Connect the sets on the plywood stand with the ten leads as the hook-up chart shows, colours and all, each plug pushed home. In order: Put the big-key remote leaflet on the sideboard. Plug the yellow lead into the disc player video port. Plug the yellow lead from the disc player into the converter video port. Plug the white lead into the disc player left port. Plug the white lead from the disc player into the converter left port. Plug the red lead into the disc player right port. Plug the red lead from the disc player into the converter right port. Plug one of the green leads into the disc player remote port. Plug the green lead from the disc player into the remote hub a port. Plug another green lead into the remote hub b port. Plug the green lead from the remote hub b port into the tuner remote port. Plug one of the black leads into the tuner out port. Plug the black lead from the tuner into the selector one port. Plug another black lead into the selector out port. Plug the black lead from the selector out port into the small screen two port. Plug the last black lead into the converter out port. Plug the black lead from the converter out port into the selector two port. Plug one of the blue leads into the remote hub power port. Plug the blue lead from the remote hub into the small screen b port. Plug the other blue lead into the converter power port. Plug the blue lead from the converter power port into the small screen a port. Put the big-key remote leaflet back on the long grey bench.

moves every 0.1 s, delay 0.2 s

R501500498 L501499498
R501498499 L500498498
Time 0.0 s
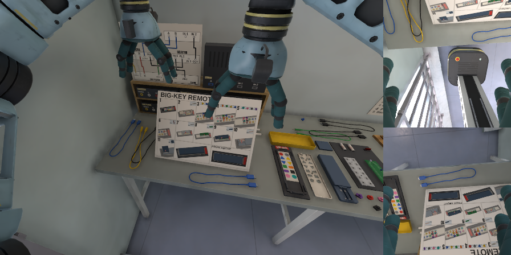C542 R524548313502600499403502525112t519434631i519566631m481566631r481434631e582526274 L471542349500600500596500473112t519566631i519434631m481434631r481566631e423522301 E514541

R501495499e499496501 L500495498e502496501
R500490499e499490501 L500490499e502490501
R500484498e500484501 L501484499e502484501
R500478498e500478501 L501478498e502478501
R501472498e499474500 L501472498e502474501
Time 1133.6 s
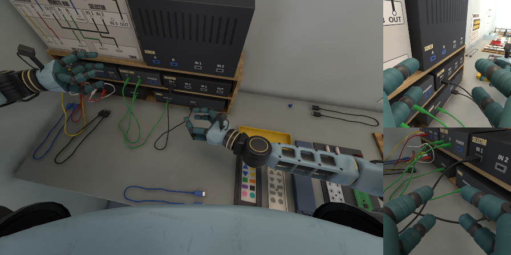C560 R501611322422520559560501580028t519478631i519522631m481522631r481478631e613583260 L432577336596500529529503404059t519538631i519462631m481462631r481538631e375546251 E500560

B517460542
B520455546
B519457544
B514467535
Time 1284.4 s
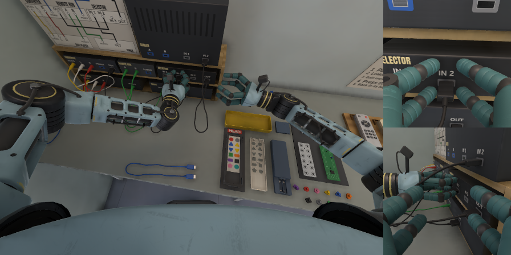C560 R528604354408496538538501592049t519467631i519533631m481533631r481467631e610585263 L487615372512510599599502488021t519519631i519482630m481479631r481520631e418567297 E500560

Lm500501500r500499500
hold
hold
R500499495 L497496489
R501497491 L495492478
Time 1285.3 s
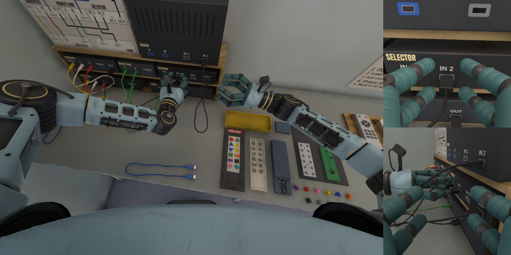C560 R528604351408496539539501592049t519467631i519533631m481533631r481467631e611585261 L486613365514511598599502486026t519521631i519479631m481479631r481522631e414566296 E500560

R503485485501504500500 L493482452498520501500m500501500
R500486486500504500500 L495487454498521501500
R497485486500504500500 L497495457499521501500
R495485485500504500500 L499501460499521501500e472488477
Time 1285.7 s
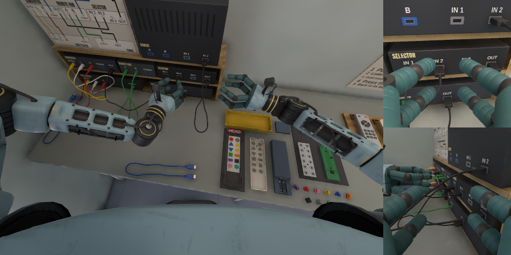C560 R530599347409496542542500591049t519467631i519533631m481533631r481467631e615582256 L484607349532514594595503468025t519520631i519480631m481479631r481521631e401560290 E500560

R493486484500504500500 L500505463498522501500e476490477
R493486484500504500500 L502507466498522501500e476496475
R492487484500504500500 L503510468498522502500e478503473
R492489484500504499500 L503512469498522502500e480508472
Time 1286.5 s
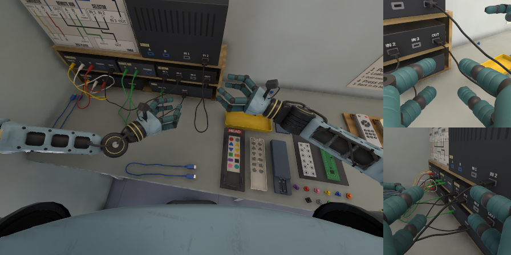C560 R526591338414497551551500586049t519467631i519533631m481533631r481467631e620578249 L485610327570518569570503429024t519520631i519480631m481480631r481521631e385557274 E500560

R487499490499505500500 L504517466498521503500
R482499492499506499500 L504518465498521504500t500499500i500501500
R477501493499506499500 L505520464499521504500m500501500e500500499
R473502496499507499500 L505522463499522503500e502500504
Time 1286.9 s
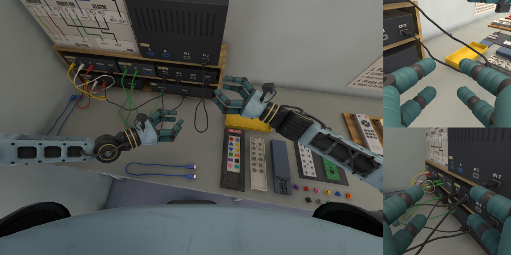C560 R523591336417498556556501583049t519467631i519533631m481533631r481467631e619580246 L487615316583521551552503414024t519520631i519480631m481480631r481520631e381560267 E500560

R468504499499507499500 L505524464499522503500e505500510
R464504501499507499500 L505525466498522503500t500499500i500501500e508499515
R462504503499506498500 L505525469498522504500i500500499
R461505506499506499500 L505525472498521504500i500499500
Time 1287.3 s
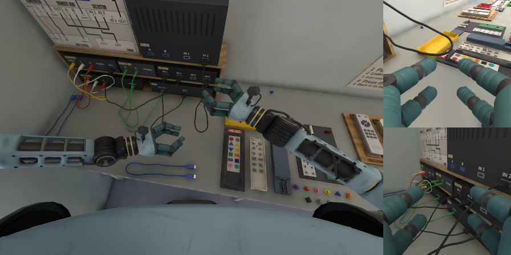C560 R513592335422500563563501578049t519467631i519533631m481533631r481467631e613590247 L488622303593524528528504404022t519519631i519481631m481480631r481520631e382560268 E500560

R460508511499506499500 L504526475499518504500i500499500
R458512517499505499500 L504526478500515503500t500501500
R457516527499505499500 L504526481500513503500
R458519534499504499500 L504526483500511503500
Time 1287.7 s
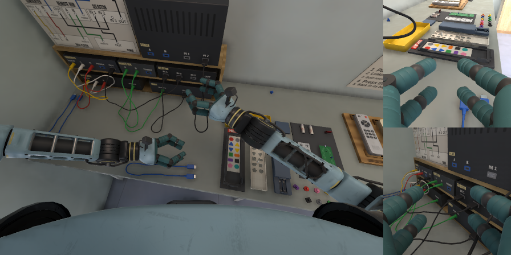C560 R501595339426501568568501574049t519467631i519533631m481533631r481467631e601601252 L490631294596527509508503400022t519519631i519481631m481480631r481520631e387560276 E500560

R462518534499504498500 L503523486500509503500
R469515529 L502519490500507502500
R480509518 L502512494500505502500
R490504509 L501506496
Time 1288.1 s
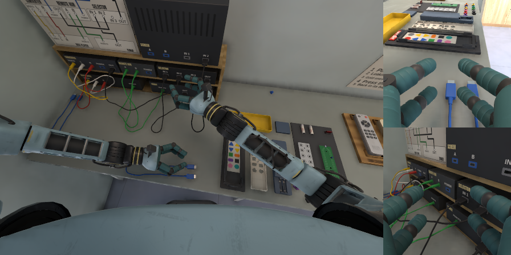C560 R489600348429502571571501571049t519467631i519533631m481533631r481467631e589606258 L491638290596529499498503400023t519519631i519481631m481480631r481520631e391562280 E500560

hold
hold
hold
hold
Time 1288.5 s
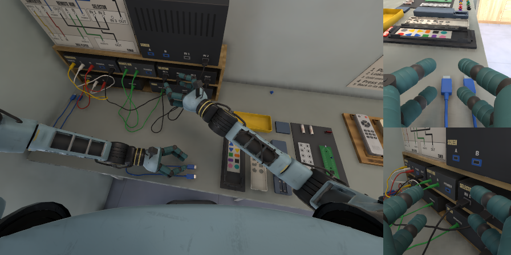C560 R486602352430503571571501570049t519467631i519533631m481533631r481467631e582608262 L491640289595531496495503400023t519519631i519481631m481480631r481520631e393562282 E500560

hold
hold
R501500500 L502500500
hold
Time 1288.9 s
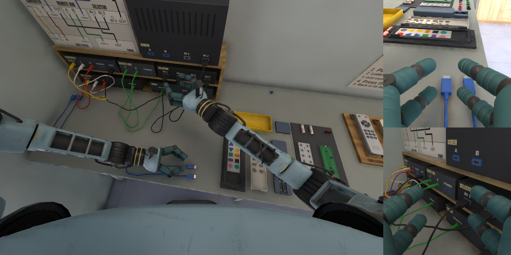C560 R486602352430503571571501570049t519467631i519533631m481533631r481467631e582608262 L491640289595531496495503400023t519519631i519481631m481480631r481520631e393562282 E500560

hold
hold
hold
hold
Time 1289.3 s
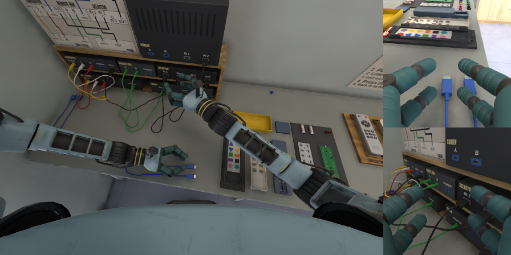C560 R486602352430503571571501570049t519467631i519533631m481533631r481467631e582608262 L491640289595531496495503400023t519519631i519481631m481480631r481520631e393562282 E500560

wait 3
L501501499
L502502499
L503503499t500496499i500505499m500505499r500495499
L503504499t500499500i500501500m500501500r500499500
L504505499500500501500
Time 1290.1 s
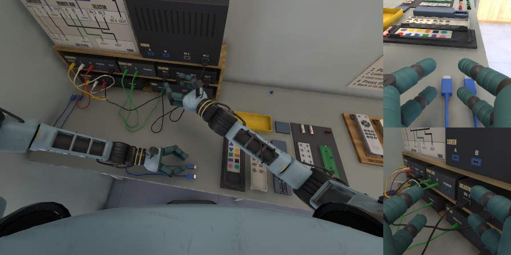C560 R486602352430503571571501570049t519467631i519533631m481533631r481467631e582608262 L491641289595531496495503400023t519519631i519481631m481481631r481520631e393563282 E500560

L504506499
L504506499
L504506499500500501500
L504506500
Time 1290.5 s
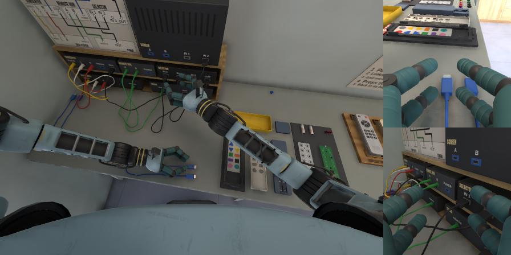C560 R486602352430503571571501570049t519467631i519533631m481533631r481467631e582608262 L492643289595531496494503400020t519518631i519482631m481482631r481518631e395565283 E500560

L504506500
L504507499
L504507498
L504506498
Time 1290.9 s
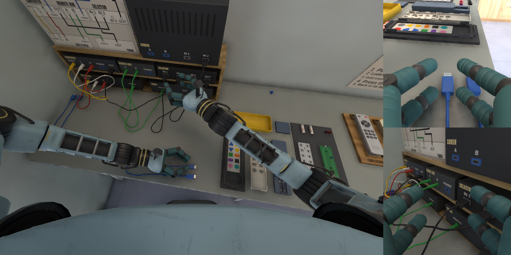C560 R486602352430503571571501570049t519467631i519533631m481533631r481467631e582608262 L493645289595532496494502400020t519518631i519482631m481482631r481518631e396566284 E500560

L505504499
L506502499
L506501499
L505500498
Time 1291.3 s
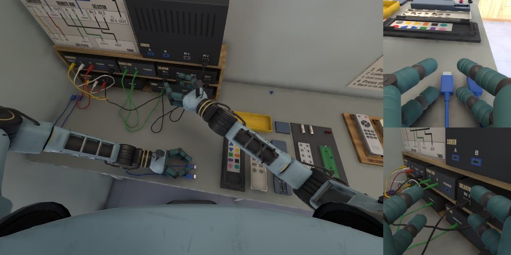C560 R486602352430503571571501570049t519467631i519533631m481533631r481467631e582608262 L495647289595532496494502400020t519518631i519482631m481482631r481518631e397568284 E500560

L504500498
hold
hold
hold
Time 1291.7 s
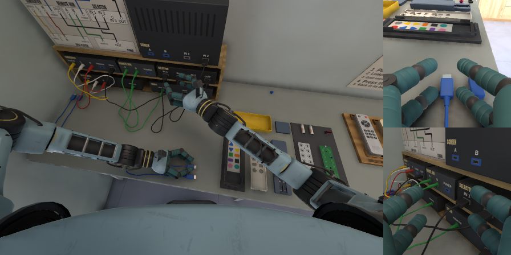C560 R486602352430503571571501570049t519467631i519533631m481533631r481467631e582608262 L496647289595532496494502400020t519518631i519482631m481482631r481518631e397569284 E500560

hold
L502500499
L503501498
L503502498
hold
L501502499
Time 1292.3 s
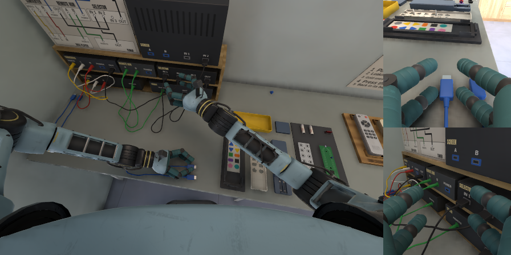C560 R486602352430503571571501570049t519467631i519533631m481533631r481467631e582608262 L497647289595532496494502400020t519518631i519482631m481482631r481518631e398569284 E500560

L500502499t500495500i500504500m500504500r500496500
hold
Lt500495500i500504500
Lt500495500i500504500m500505500r500495500
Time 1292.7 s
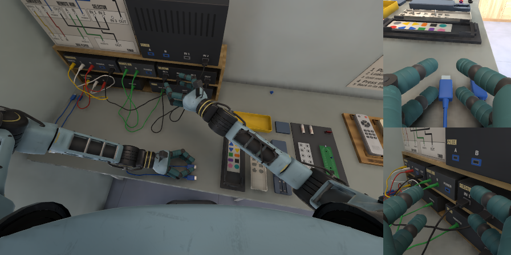C560 R486602352430503571571501570049t519467631i519533631m481533631r481467631e582608262 L497647288595532496494503400016t519516631i519483631m481482631r481518631e398570285 E500560

Lt500495500i500504500m500505500r500495500
L501501500t500495500i500504500m500506500r500494500
Lt500495500i500504500m500506499r500494499
Lt500495500i500504500m500504499r500496499
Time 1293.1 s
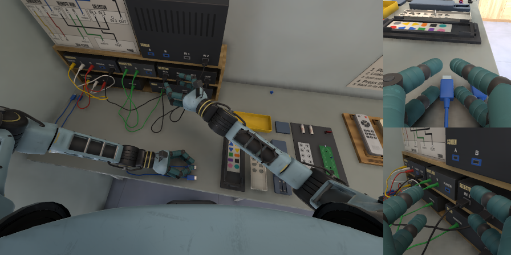C560 R486602352430503571571501570049t519467631i519533631m481533631r481467631e582608262 L497647289595532496494503400004t519509631i519489631m481484632r481516632e398570285 E500560

Li500504500m500502499r500498499
Li500504500
Li500501499m500504498r500496498
Lt500495498i500506497m500509497r500490497
Lt500491495i500513494m500516494r500484494
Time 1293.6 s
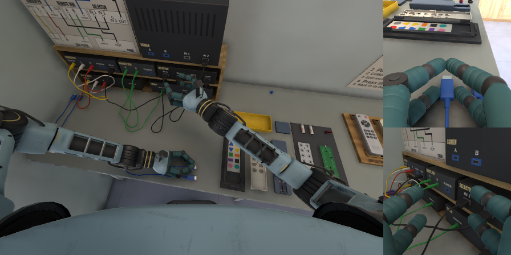C560 R486602352430503571571501570049t519467631i519533631m481533631r481467631e582608262 L497647289595532496494502400000t519504631i519492631m481486631r481514631e398569285 E500560

L500501499t500487493i500519490m500522490r500478490
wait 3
L500499500t500483490i500526484m500529484r500471484
L500498500t500480487i500530480m500533480r500466480
L500495501t500480487i500531479m500534479r500466479
L500492501r500466479
L500489502500499499500
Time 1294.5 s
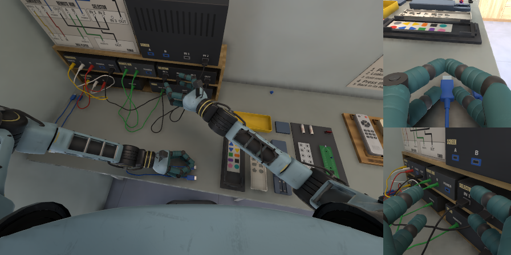C560 R486602352430503571571501570049t519467631i519533631m481533631r481467631e582608262 L497647289595532496495502400000t519503630i519493630m481487631r481513631e398569284 E500560

L500488504500498499500
L499488506500496498500
L499489507500495498500
L498490507500495497500
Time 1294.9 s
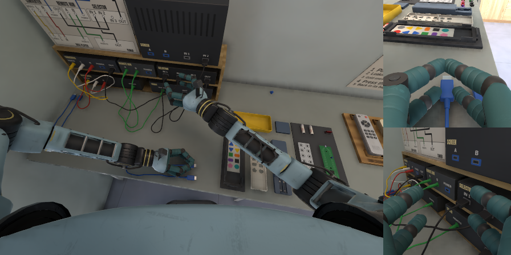C560 R486602352430503571571501570049t519467631i519533631m481533631r481467631e582608262 L497644290595531497497502400000t519502630i519493630m481487631r481513631e396567284 E500560

L497492507500495497500
L497493506
L498495504
hold
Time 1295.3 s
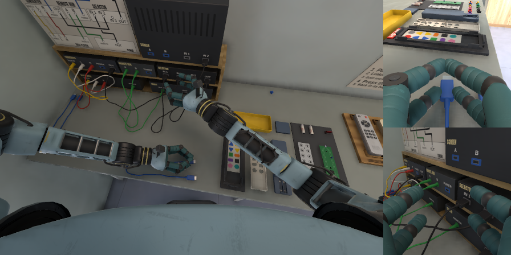C560 R486602352430503571571501570049t519467631i519533631m481533631r481467631e582608262 L496641293596529502502502400000t519502630i519493630m481487631r481513631e394567282 E500560

L500498500500499500500
hold
hold
hold
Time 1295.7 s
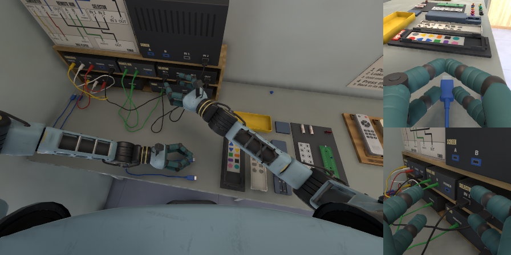C560 R486602352430503571571501570049t519467631i519533631m481533631r481467631e582608262 L496640293596528503503502400000t519502630i519493630m481487631r481513631e394567281 E500560

L499498500501499500500t500480487i500531478r500465478
L498496502501498499500i500532478m500535478
L496491505501495498500
L494487509500493498500
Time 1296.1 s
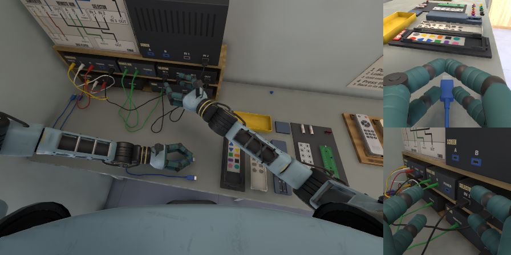C560 R486602352430503571571501570049t519467631i519533631m481533631r481467631e582608262 L496640293596528504504503400000t519502630i519493630m481487631r481513631e393567281 E500560

L490482513501490497500
L487478515501487497500
L484477517501485496500
L481477519501483495500
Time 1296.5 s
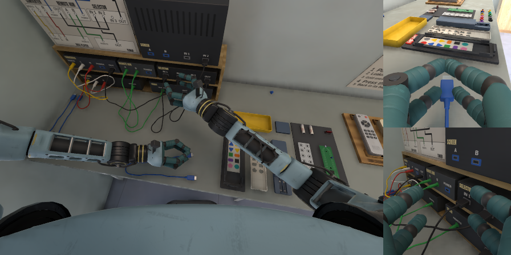C560 R486602352430503571571501570049t519467631i519533631m481533631r481467631e582608262 L494635297596526512512503401000t519502630i519493630m481487631r481513631e390566277 E500560

L479478521501482495500
L476479521502481496500
L474481521502481497500
L471483519502481497500
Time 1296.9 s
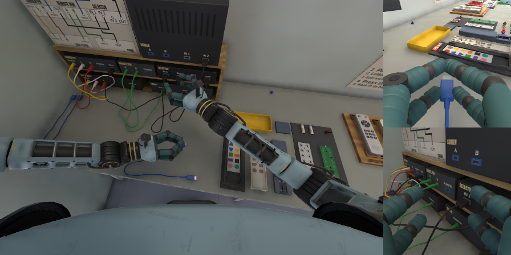C560 R486602352430503571571501570049t519467631i519533631m481533631r481467631e583608262 L488628304593521530530503405000t519502630i519493630m481487631r481513631e384565268 E500560

L471485518502481497500
L470487518502480497500
L470487519502480498500
L469487520502480498500
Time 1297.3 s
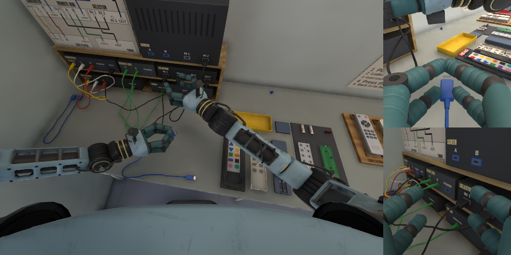C560 R486602352430503571571501570049t519467631i519533631m481533631r481467631e583607262 L479623311585518549549503413000t519502630i519493630m481487631r481513631e379564259 E500560

L470488521501481498500
L471489522501481498500
L472489523500481499500
L473487526500480500500
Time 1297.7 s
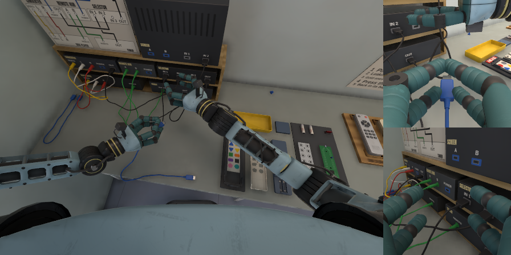C560 R486602352430503571571501570049t519467631i519533631m481533631r481467631e583608262 L468619319572515568569503427000t519502630i519493630m481487631r481513631e376562251 E500560

L472486529499480501500
L473486532498480501500
L475486533498481501500
L477486535498480501500
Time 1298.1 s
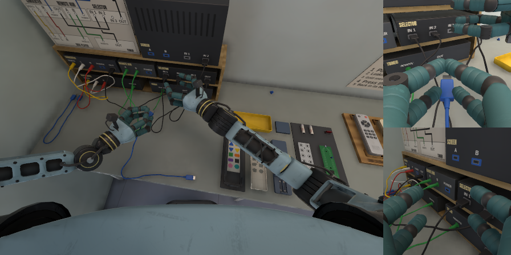C560 R486602352430503571571501570049t519467631i519533631m481533631r481467631e583608262 L459614329556516582582503443000t519502630i519493630m481487631r481513631e375560250 E500560

L480487537497480502500
L484489538497481502500e506501522
L489492540496483502500
L494496541495486502500
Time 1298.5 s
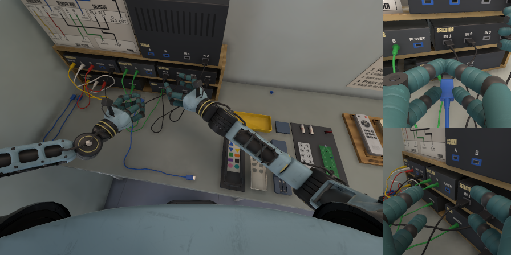C560 R486602352430503571571501570049t519467631i519533631m481533631r481467631e583608262 L452611339539518590592502460000t519502630i519493630m481487631r481513631e376560251 E500560

L499500544494488502500
L503502545493489502500
L506502544493491502500
L509502542494492502500
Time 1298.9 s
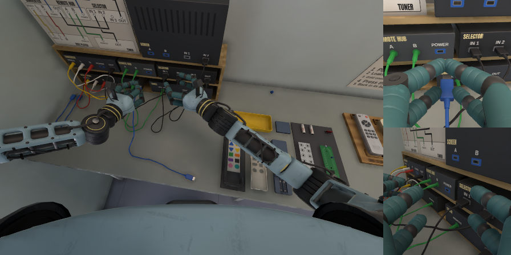C560 R486601352430503571571501570049t519467631i519533631m481533631r481467631e583607262 L449610355523525594597502476000t519502630i519493630m481487631r481513631e380561263 E500560

L509502539494495501500e521498534
L509501535495497501500e520493531
L507500529496498501500e517490527
L506499523497499501500e515490522
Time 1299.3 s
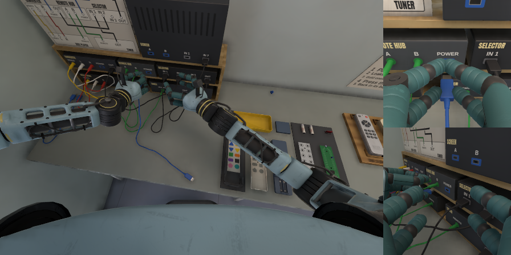C560 R486602352430503571571501570049t519467631i519533631m481533631r481467631e583608262 L451612367517531594598502482000t519502630i519493630m481487631r481513631e384562271 E500560

L505499516e511492516
L504499510e509492512
L503499505499500500500e506495508
hold
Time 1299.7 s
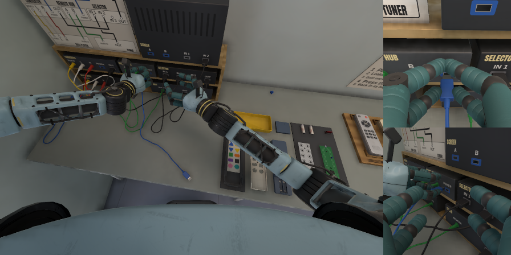C560 R486602352430503571571501570049t519467631i519533631m481533631r481467631e582608262 L452612374515534593598502483000t519502630i519493630m481487631r481513631e389559279 E500560

hold
hold
hold
hold
hold
